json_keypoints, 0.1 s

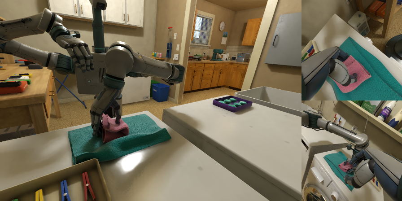R 389 41 203, 8 28 -96, 61 75 27, 36, tips 15 22 122, 21 73 123, 4 73 123, -13 74 120, -28 75 108. L 514 152 37, -14 32 -94, -37 86 35, 42, tips 11 -28 122, 21 -86 123, 4 -84 127, -12 -98 120, -29 -104 97. Camera 936 249 284, -93 8 -35, 6 100 5
{"right": {"points": [379.5, 7.5, 317.9, 371.4, 20.0, 195.5, 405.7, 62.1, 210.5], "thumb": [15.3, 21.8, 122.2], "index": [21.2, 73.3, 122.9], "middle": [4.3, 73.1, 122.8], "ring": [-12.6, 73.8, 119.9], "little": [-27.5, 75.4, 107.5]}, "left": {"points": [530.2, 113.7, 149.3, 502.1, 178.6, 47.5, 525.1, 125.4, 26.0], "thumb": [11.5, -28.1, 121.5], "index": [20.7, -85.5, 123.3], "middle": [4.2, -84.2, 127.1], "ring": [-12.1, -97.9, 120.2], "little": [-29.2, -103.6, 97.2]}}

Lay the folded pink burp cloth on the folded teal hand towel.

{"right": {"points": [379.9, 7.3, 317.7, 371.7, 19.8, 195.3, 406.1, 62.0, 210.3], "thumb": [15.4, 21.3, 121.7], "index": [21.4, 73.7, 122.7], "middle": [4.0, 73.2, 122.5], "little": [-28.0, 74.9, 107.6]}, "left": {"points": [530.6, 113.7, 148.0, 500.2, 183.3, 48.2, 527.2, 120.7, 22.8], "thumb": [11.6, -28.5, 121.2], "index": [20.7, -96.5, 121.3], "middle": [4.2, -98.2, 126.1], "ring": [-13.1, -103.9, 119.2], "little": [-29.3, -103.6, 96.5]}}
